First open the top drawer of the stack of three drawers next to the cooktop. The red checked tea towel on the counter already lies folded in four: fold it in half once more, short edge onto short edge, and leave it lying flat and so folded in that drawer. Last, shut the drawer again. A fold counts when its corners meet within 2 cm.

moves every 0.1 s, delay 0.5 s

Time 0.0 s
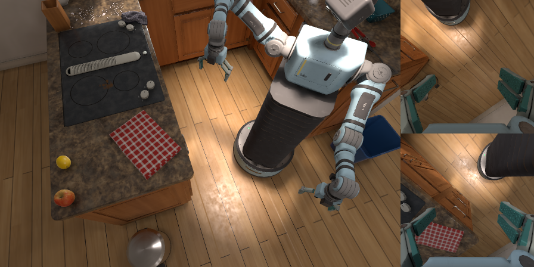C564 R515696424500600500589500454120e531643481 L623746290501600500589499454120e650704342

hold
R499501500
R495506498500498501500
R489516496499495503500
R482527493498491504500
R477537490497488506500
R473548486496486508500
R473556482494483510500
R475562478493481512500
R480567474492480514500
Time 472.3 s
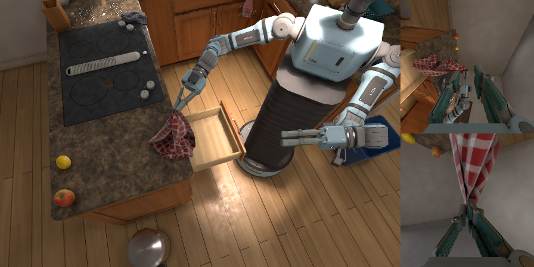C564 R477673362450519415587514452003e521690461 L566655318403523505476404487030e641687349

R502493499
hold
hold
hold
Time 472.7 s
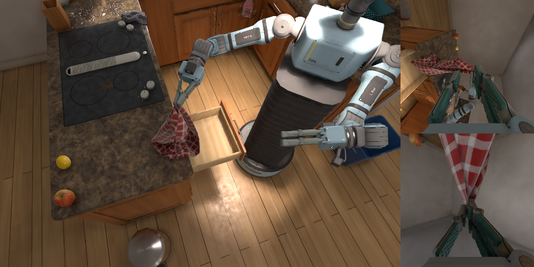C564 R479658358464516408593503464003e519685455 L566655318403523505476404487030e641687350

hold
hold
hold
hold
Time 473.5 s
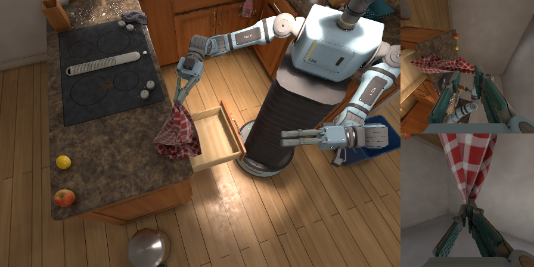C564 R480653357468513406595500468003e518684453 L566655318403523505476404487030e641686349

hold
hold
hold
hold
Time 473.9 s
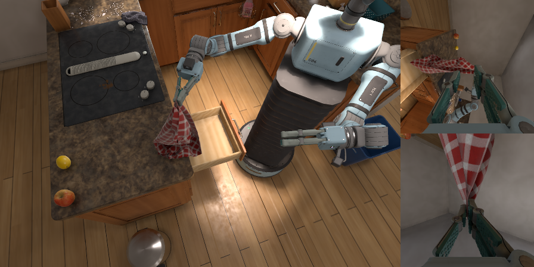C564 R480653357468513406595500468003e518684453 L566655318403523505476404487030e641686349

hold
hold
hold
hold
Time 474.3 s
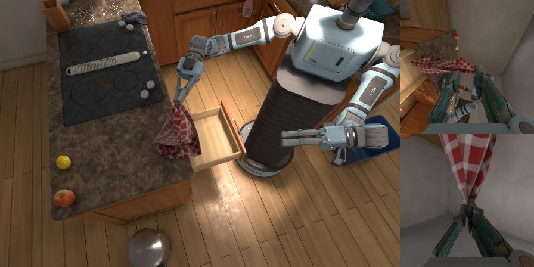C564 R480653357468514406595500468003e518684453 L566655318403523505476404487030e641686349

hold
hold
hold
hold
hold
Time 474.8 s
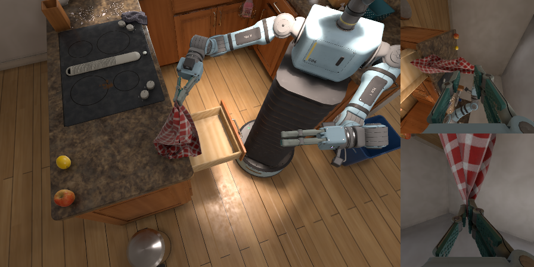C564 R480653357468513406595500468003e518684453 L566655318403523505476404487030e641686349

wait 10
R500497500 L501500500
R501487499500499499500 L503501498500501500500
R503476499500497499500 L505503496500502500500
R504469499500497500500 L507504495500502500500
R504468499500497501500 L507504494500502500500
R504468499500497501500 L506504495500503500500
R504469498499496500500 L506504495500503500500
R503469498499497500500 L507504495500502500500
R503469499499497500500 L507504495500502500500
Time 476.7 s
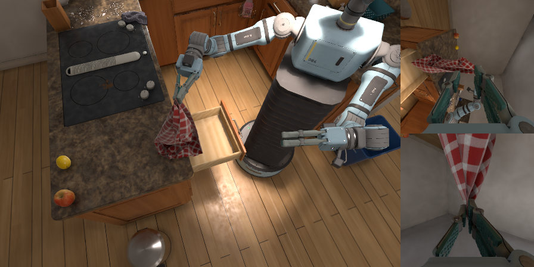C564 R480648357471514405595499470003e517682449 L567655318403523506476404488030e642686349

R503468499499497500500 L507504495500502500500
R503469500499497500500 L506503495500503500500
R505469501500497501500 L506504494
R508471501500497501500 L506504494500502499500
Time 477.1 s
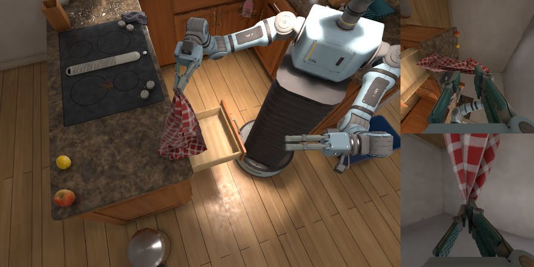C564 R482635357476514404597500476003e516675440 L570657315403523510475404488030e645686346

R511475503499496500500 L506504495500502499500
R513480504499496500500 L507503495500503500500
R514486505499496500500 L507503495
R515489505500496500500 L507504495500502500500
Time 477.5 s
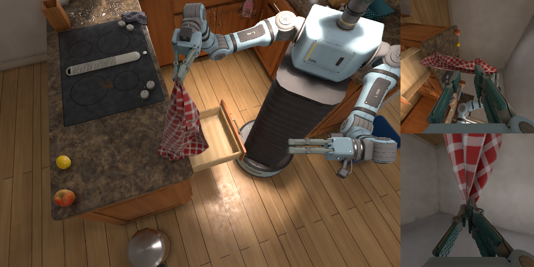C564 R483622356481514403598499481003e517666431 L572659313404523514475404489030e648686345

R516492505500496500500 L507504495500502500500
R517493504500496500500 L507504495500503500500
R517495504500495500500 L506505495
R517495504500495500500 L506505495499502500500
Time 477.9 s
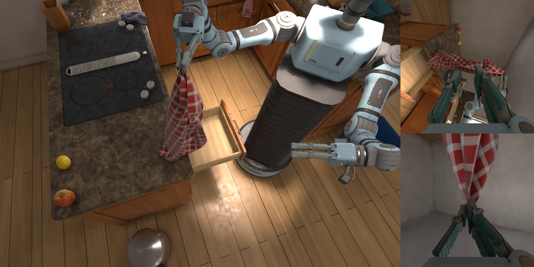C564 R487612357486514402599500486003e518657427 L575661311404524517474404490030e651684343

R516495505500496500500 L507504495499502500500
R517495505500496500500 L507503494500502500500
R517495505500495500500 L507504494500502500500
R517495505500496500500 L506504495500502499500
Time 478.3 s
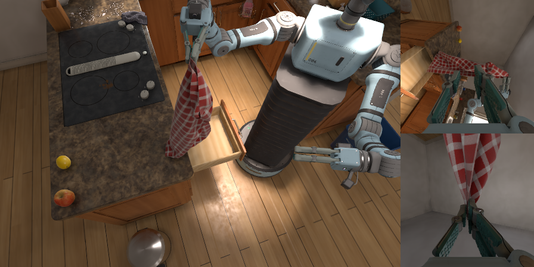C564 R493608359491514401600500491003e518656427 L577663308405523521474404491030e653683341

R518495505500496500500 L506504495500502499500
R517495505500496500500 L506504495500502500500
R517495505500495500500 L506504495500502500500
R516495504500496500500 L505503496500502500500
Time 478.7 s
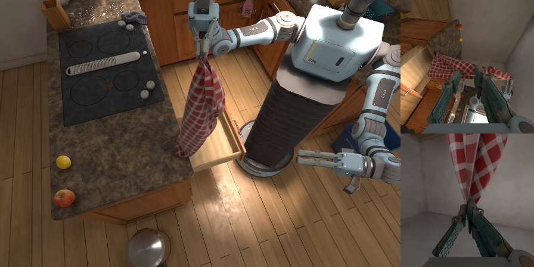C564 R500606361496514401600500496003e518655427 L580664306406523524474404492030e655682340

R510496502500497500500 L503502498
hold
hold
hold
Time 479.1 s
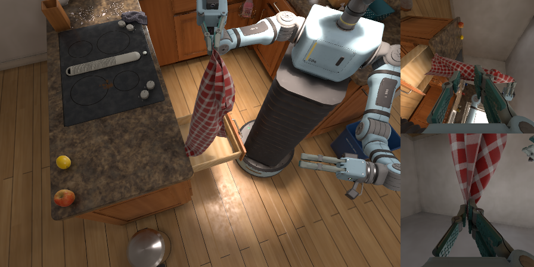C564 R508604363502514401600500502003e518655427 L583666304407523527474404493030e657679338

hold
R500500501
hold
hold
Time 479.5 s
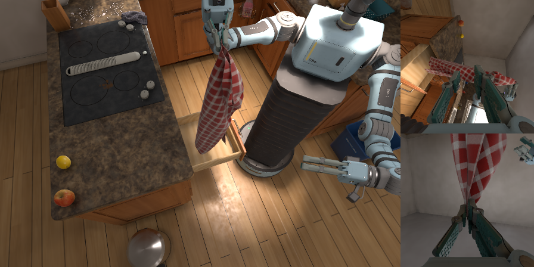C564 R512603364506514401600500506003e518654427 L584667303407523529474404493030e657678337

hold
hold
hold
hold
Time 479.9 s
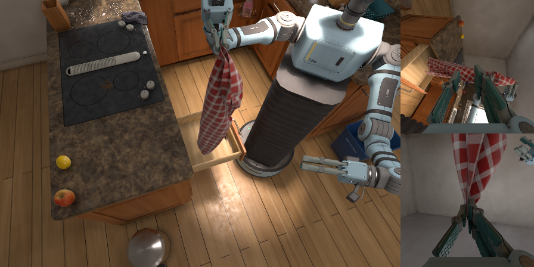C564 R512603364506514401600500506003e518654427 L584667303407524529474404493030e657678337

hold
hold
hold
hold
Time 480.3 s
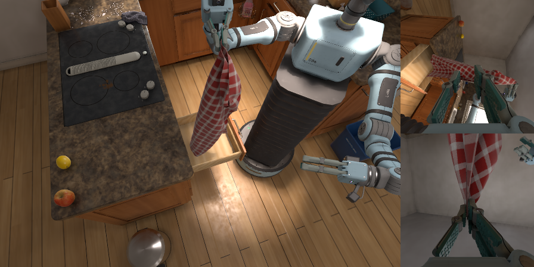C564 R512603364506514401600500506003e518654427 L584667303407524529474404493030e657678337

hold
hold
hold
hold
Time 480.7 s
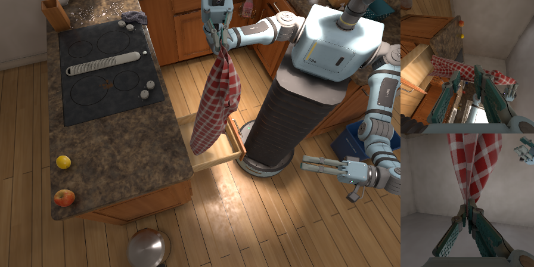C564 R512603364506514401600500506003e518654427 L584667303407524529474404493030e657678337

hold
hold
hold
hold
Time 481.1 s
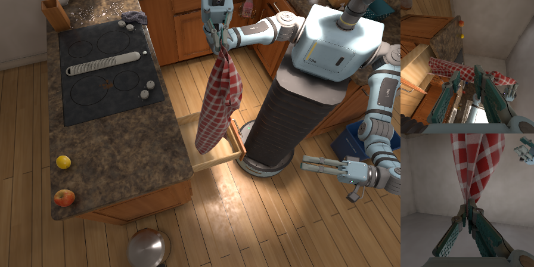C564 R512603364506514401600500506003e518654427 L584667303407524529474404493030e657678337

hold
hold
hold
hold
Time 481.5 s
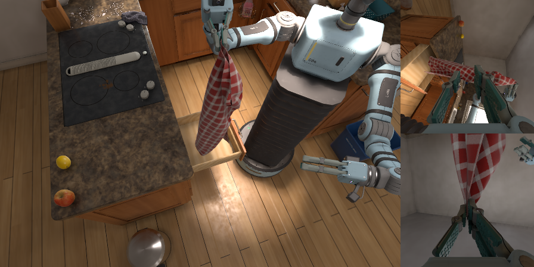C564 R512603364506514401600500506003e518654427 L584667303407524529474404493030e657678337

hold
hold
hold
hold
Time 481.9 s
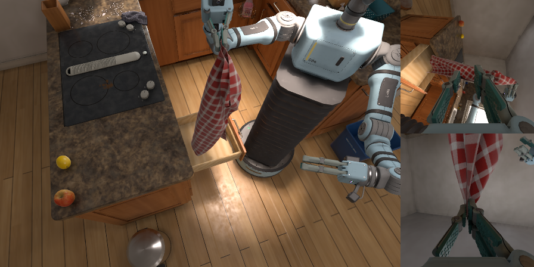C564 R512603364506514401600500506003e518654427 L584667303407524529474404493030e657678337

hold
hold
hold
hold
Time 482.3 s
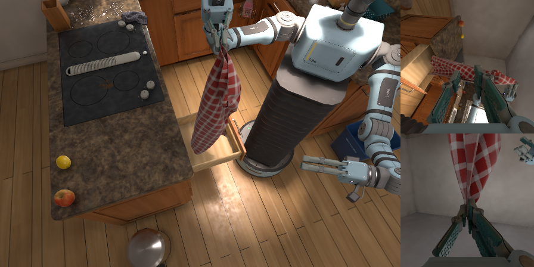C564 R512603364506514401600500506003e518654427 L584667303407524529474404493030e657678337

hold
hold
hold
hold
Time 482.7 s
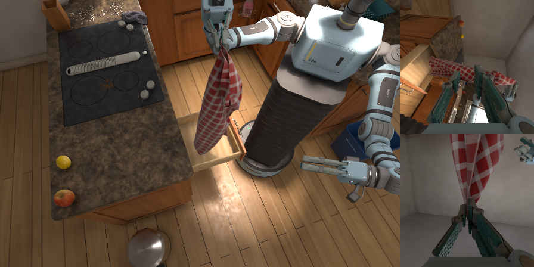C564 R512603364506514401600500506003e518654427 L584667303407524529474404493030e657678337

hold
hold
hold
hold
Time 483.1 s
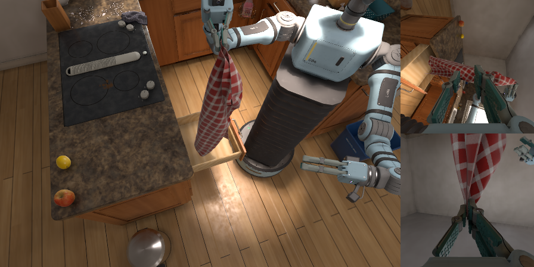C564 R512603364506514401600500506003e518654427 L584667303407524529474404493030e657678337

hold
hold
hold
hold
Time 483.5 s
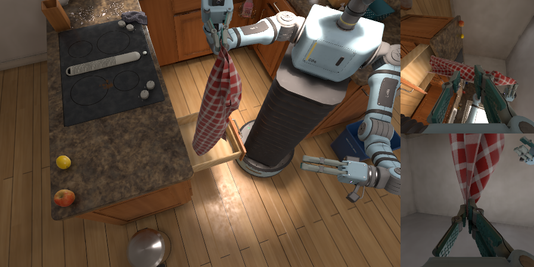C564 R512603364506514401600500506003e518654427 L584667303407524529474404493030e657678337

hold
hold
hold
hold
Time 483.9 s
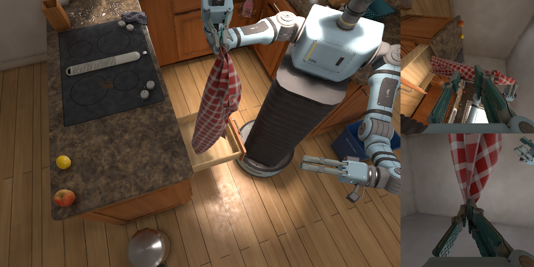C564 R512603364506514401600500506003e518654427 L584667303407524529474404493030e657678337

hold
hold
hold
hold
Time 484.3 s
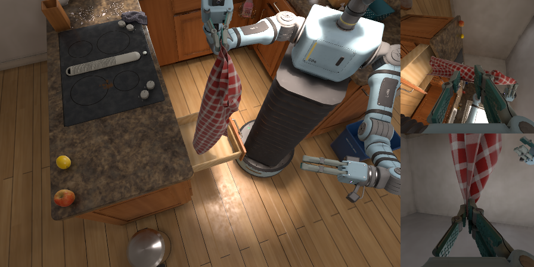C564 R512603364506514401600500506003e518654427 L584667303407524529474404493030e657678337

hold
hold
hold
hold
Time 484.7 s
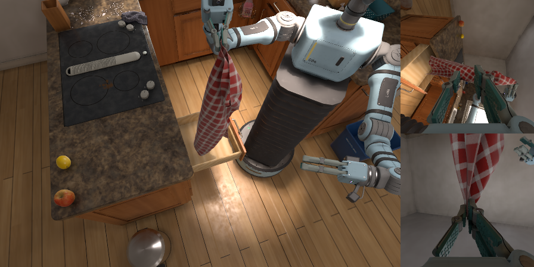C564 R512603364506514401600500506003e518654427 L584667303407524529474404493030e657678337

hold
hold
hold
hold
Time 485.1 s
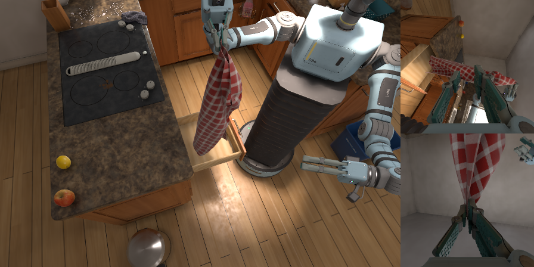C564 R512603364506514401600500506003e518654427 L584667303407524529474404493030e657678337

hold
hold
hold
hold
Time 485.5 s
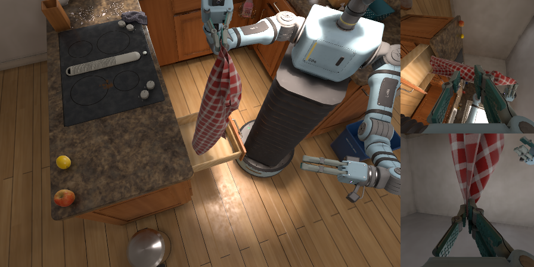C564 R512603364506514401600500506003e518654427 L584667303407524529474404493030e657678337

hold
hold
hold
hold
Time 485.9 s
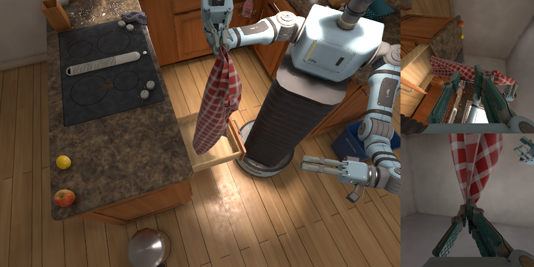C564 R512603364506514401600500506003e518654427 L584667303407524529474404493030e657678337

hold
hold
hold
hold
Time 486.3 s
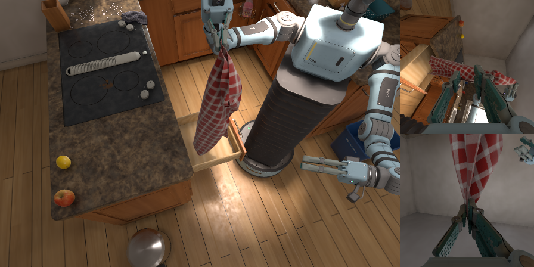C564 R512603364506514401600500506003e518654427 L584667303407524529474404493030e657678337

hold
hold
hold
hold
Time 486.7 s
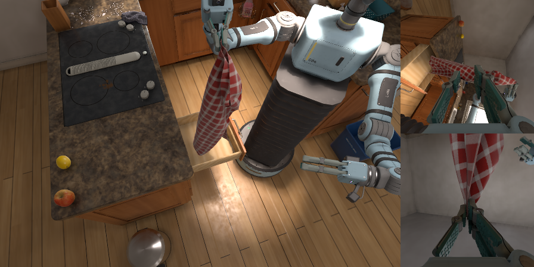C564 R512603364506514401600500506003e518654427 L584667303407524529474404493030e657678337

hold
hold
hold
hold
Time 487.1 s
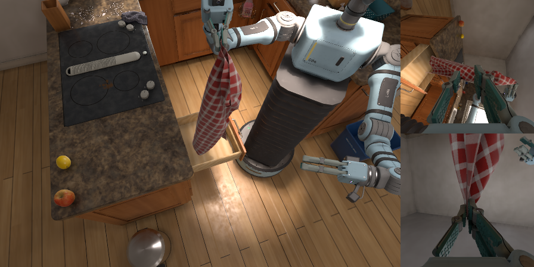C564 R512603364506514401600500506003e518654427 L584667303407524529474404493030e657678337

hold
hold
hold
R506500497500495500500 L501495502500501502500
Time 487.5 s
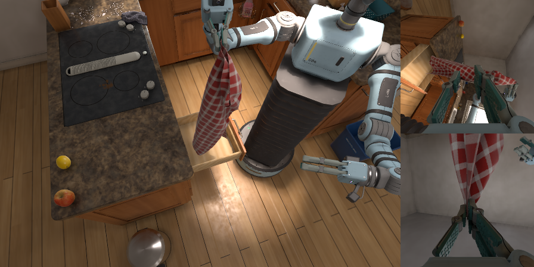C564 R512603364506514401600500506003e518654427 L584667303407524529474404493030e657678337

R511500493500490500500 L502490505500502504500
R513500491500488500500 L502488506501503504500
R513499491500488500500 L502489507501503505500
R513499491500488500500 L502489507501503505500
R513499492500488500500 L502489506501503505500
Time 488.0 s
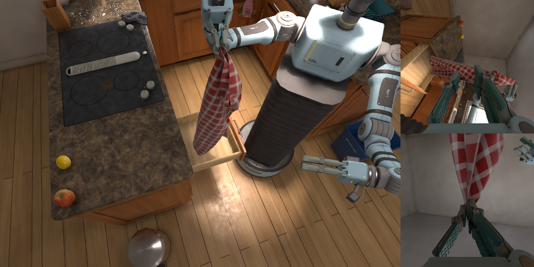C564 R512603364506514401600500506003e518654427 L584667303407523529474404493030e657678337

R514500492499488500500 L502487506501504505500
R514500491499488500500 L502487507501504506500
R514500491500487500500 L502488507501503505500
R513499491500488500500 L502490507501503505500
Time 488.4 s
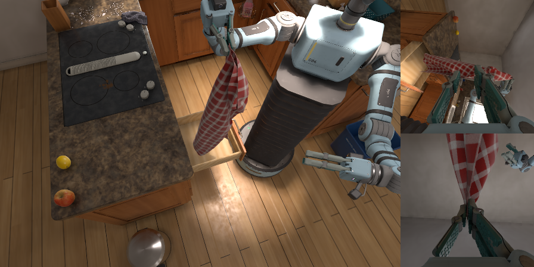C564 R517603360524514404597500524003e519652424 L584663305407517532480402494030e658678337

R514499491500489500500 L502489507501503505500
R514499492500488500500 L502489506501503505500
R513499493500488500500 L502489506500503505500
R511499493500491500500 L501491506500503505500
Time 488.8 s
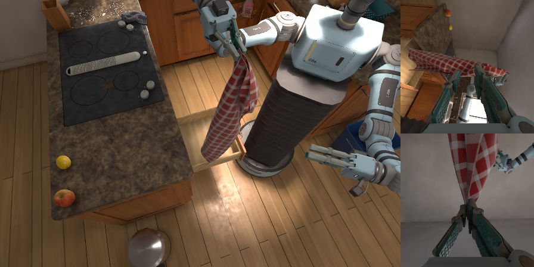C564 R523603356541514410591500542003e521650419 L585657308408510537487401493030e658678337

R507499496500495500500 L500494504
R503499499
hold
hold
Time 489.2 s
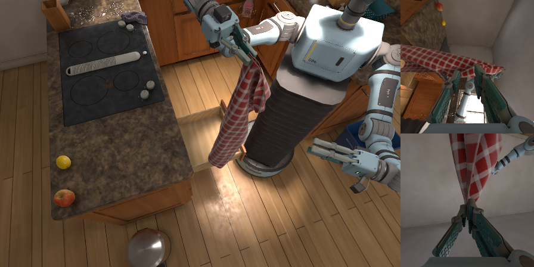C564 R529603352558514419581500558003e525645415 L586653311409503541493401492030e658678337

hold
hold
hold
hold
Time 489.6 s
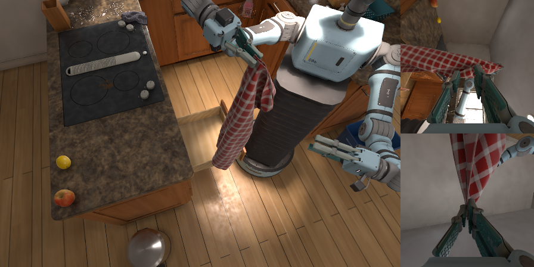C564 R531603351563514423577500563003e527642413 L586651312409500542497400492030e658678337

hold
hold
hold
hold
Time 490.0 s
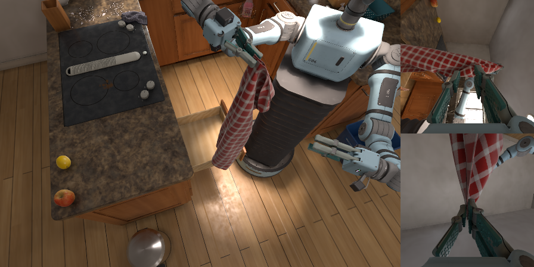C564 R531603351563514423577500563003e527642413 L586651312409500542497400492030e658678337

hold
hold
hold
hold
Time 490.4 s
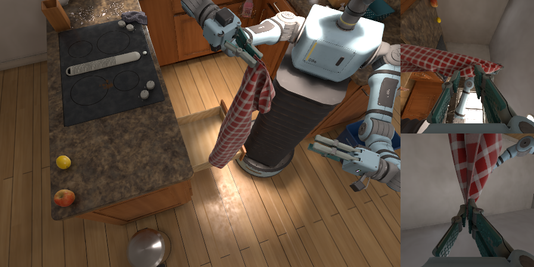C564 R531603351563514423577500563003e527642413 L586651312409500542497400492030e658678337

hold
hold
hold
hold
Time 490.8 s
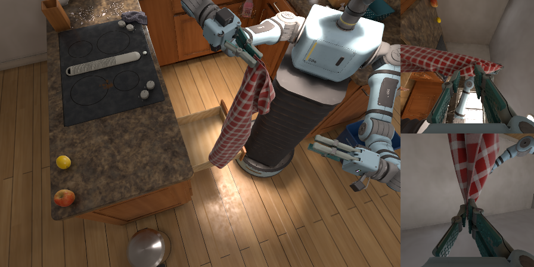C564 R531603351563514423577500563003e527642413 L586651312409500542497400492030e658678337

hold
hold
hold
hold
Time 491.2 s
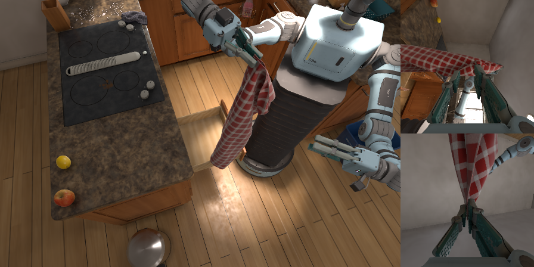C564 R531603351563514423578500563003e527642413 L586651312409500542497400492030e658678337

hold
hold
hold
hold
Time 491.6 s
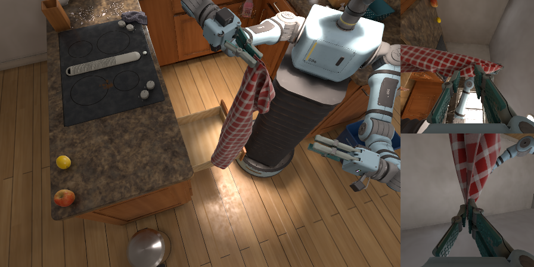C564 R531603351563514423577500563003e527642413 L586651312409500542497400492030e658678337

hold
hold
hold
hold
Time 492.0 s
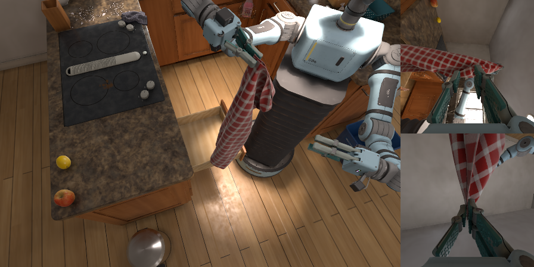C564 R531603351563514423577500563003e527642413 L586651312409500542497400492030e658678337

hold
hold
hold
hold
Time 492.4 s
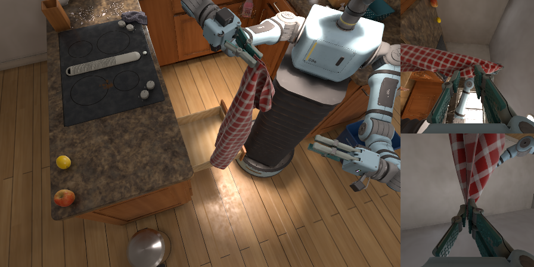C564 R531603351563514423577500563003e527642413 L586651312409500542497400492030e658678337

hold
hold
hold
hold
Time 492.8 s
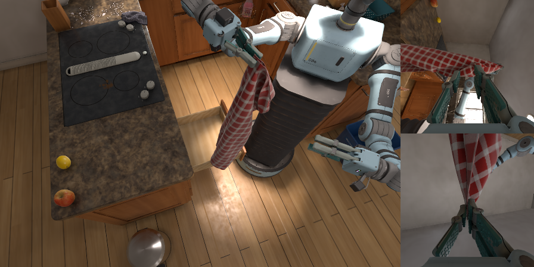C564 R531603351563514423577500563003e527642413 L586651312409500542497400492030e658678337

hold
hold
hold
hold
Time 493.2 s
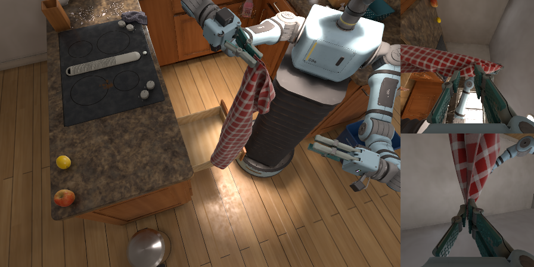C564 R531603351563514423577500563003e527642413 L586651312409500542497400492030e658678337

hold
hold
hold
hold
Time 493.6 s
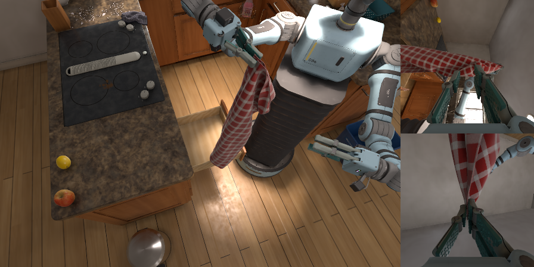C564 R531603351563514423577500563003e527642413 L586651312409500542497400492030e658678337

hold
hold
hold
hold
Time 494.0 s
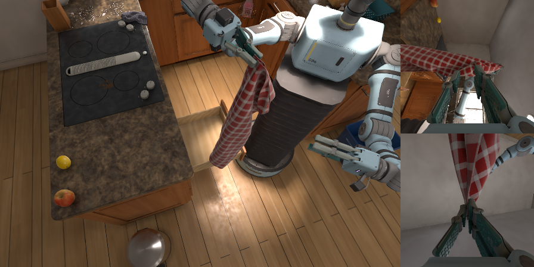C564 R531603351563514423577500563003e527642413 L586651312409500542497400492030e658678337

hold
hold
hold
hold
